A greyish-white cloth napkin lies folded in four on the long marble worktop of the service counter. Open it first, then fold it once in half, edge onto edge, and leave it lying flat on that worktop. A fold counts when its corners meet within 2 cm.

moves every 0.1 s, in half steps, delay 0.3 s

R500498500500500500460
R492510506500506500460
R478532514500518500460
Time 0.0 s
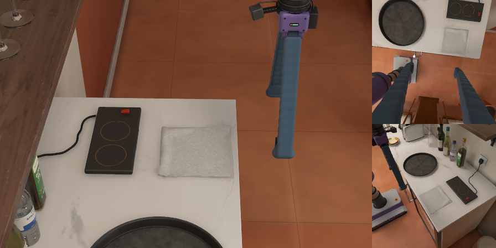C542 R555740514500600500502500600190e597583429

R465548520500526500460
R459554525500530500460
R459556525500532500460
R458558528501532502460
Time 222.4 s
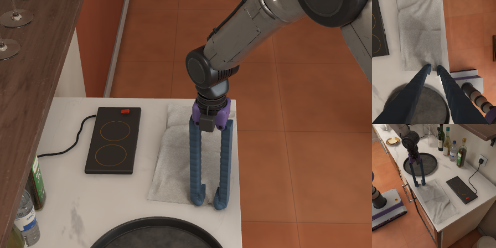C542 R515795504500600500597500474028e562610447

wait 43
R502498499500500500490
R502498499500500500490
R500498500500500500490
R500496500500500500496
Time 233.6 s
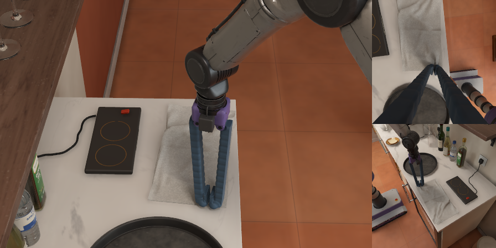C542 R515795504500600500597500474002e561611447

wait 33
R504490499
R506482498
R512478496
R518478497
R520482498
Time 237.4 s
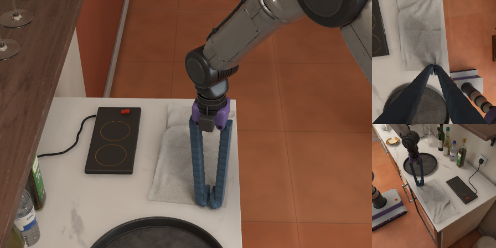C542 R515794504500600500597500474002e562610446

R520488498
R516494498
R510496497
R506498498
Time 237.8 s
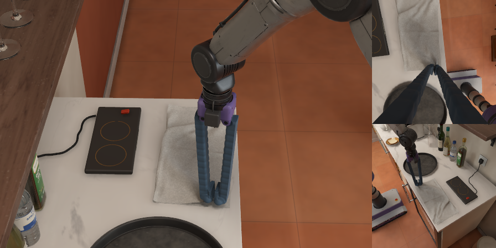C542 R518790504500600500597500474002e565607445

hold
hold
hold
hold
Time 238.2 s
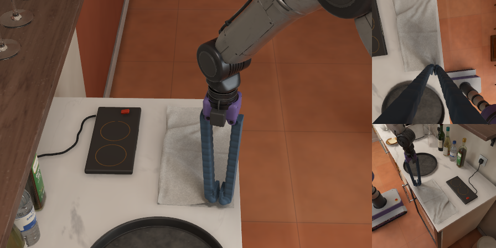C542 R521790503500600500597500474002e566606444

hold
R503510500
R503522500
R503524500499500496500
R502518499500500493500
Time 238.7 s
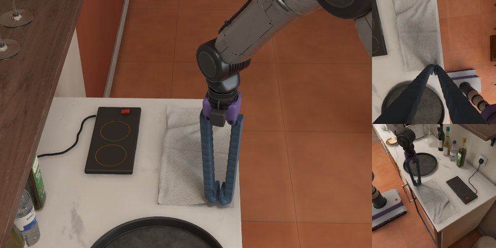C542 R521790503500600500597500474002e566606445

R503510498
R508500497500500500508
R512500496500500503500
R510500497500500503507
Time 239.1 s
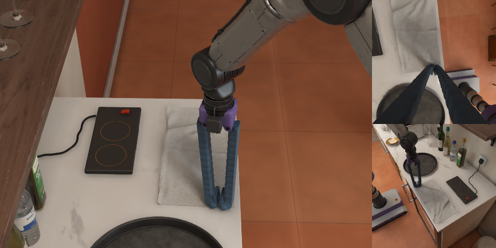C542 R521795503504600500596497474002e563610447

R510500497
R509500499501500502508
R509500499
R509502496500500500507
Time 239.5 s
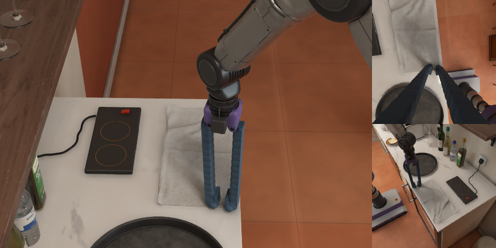C542 R523795503502600500596498474016e564609447

R506500498
R503498500
R501486502
R501468502500498500500
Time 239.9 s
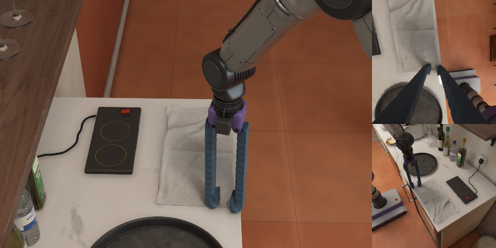C542 R524795502501600500596499474030e566607446

R498448511501492502500
R494438526501486502520
R488442548498482501500
R482452564498482501540
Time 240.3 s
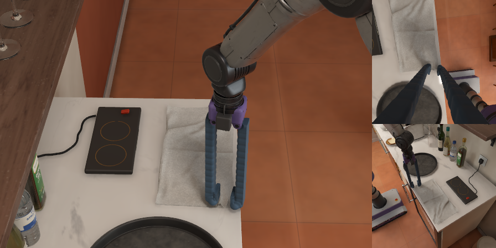C542 R524791503501600500597499475030e567606445

R482468567500484500534
R485482555500486500500
R492494533
hold
